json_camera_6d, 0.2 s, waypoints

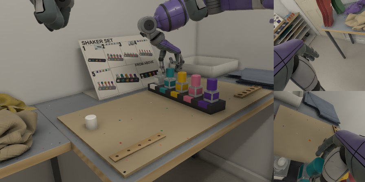R 148 -95 933, 5 95 30, 97 -11 19, 45, tips 15 17 124, 24 77 125, 6 77 125, -10 40 66. L -6 -68 175, 5 95 29, 99 -9 12, 96, tips 15 12 123, 21 -106 124, 4 -106 125, -13 -107 122. Base. Camera 318, -5 -95 -30
{"right": {"position": [0.148, -0.095, 0.933], "rotation": [-0.219, -0.281, 0.934, 0.974, -0.112, 0.195], "gripper": 0.045, "thumb": [0.015, 0.017, 0.124], "index": [0.024, 0.077, 0.125], "middle": [0.006, 0.077, 0.125], "ring": [-0.010, 0.040, 0.066]}, "left": {"position": [-0.006, -0.068, 0.175], "rotation": [-0.144, -0.284, 0.948, 0.988, -0.089, 0.124], "gripper": 0.096, "thumb": [0.015, 0.012, 0.123], "index": [0.021, -0.106, 0.124], "middle": [0.004, -0.106, 0.125], "ring": [-0.013, -0.107, 0.122]}, "base": [0.000, 0.000, 0.000]}

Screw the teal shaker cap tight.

{"right": {"position": [0.147, -0.096, 0.933], "rotation": [-0.651, -0.195, 0.734, 0.758, -0.230, 0.611], "gripper": 0.045, "thumb": [0.015, 0.017, 0.124], "index": [0.024, 0.076, 0.125], "middle": [0.006, 0.077, 0.125], "ring": [-0.010, 0.041, 0.066]}, "left": {"position": [-0.006, -0.068, 0.175], "rotation": [-0.144, -0.284, 0.948, 0.988, -0.089, 0.124], "gripper": 0.096, "thumb": [0.015, 0.012, 0.123], "index": [0.021, -0.106, 0.124], "middle": [0.004, -0.106, 0.125], "ring": [-0.013, -0.107, 0.122]}, "base": [0.000, 0.000, 0.000]}
